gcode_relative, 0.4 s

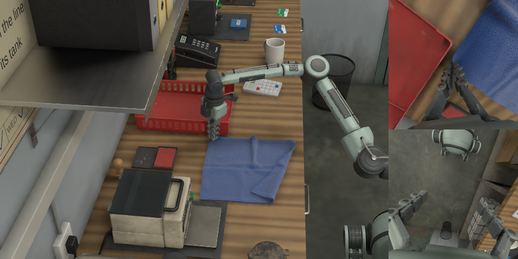R 481 29 242, 0 0 -100, 0 100 0, 116. L 239 731 32, 10 3 -99, -66 -74 -9, 2. Camera -1293 550 1256, 78 13 -61, 14 -99 -3

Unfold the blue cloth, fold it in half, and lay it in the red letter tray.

T2 G91 G1 X0.7 Y0.2 Z1.6 A0.0 B0.0 C0.0 S16.6
